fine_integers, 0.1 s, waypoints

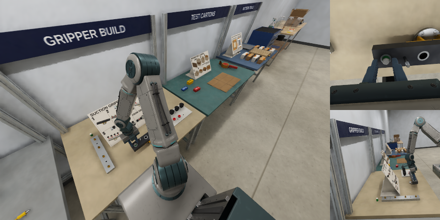R 389 15 112, -17 0 -99, 0 -100 0, 31. Base. Camera -17 96 827, 51 -46 -73, -67 -74 0
38864,1511,11202,31294,5,-2697,3064,0,0,0

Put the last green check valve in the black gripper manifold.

42994,6361,12711,31302,-52,-2688,3464,-2,0,1
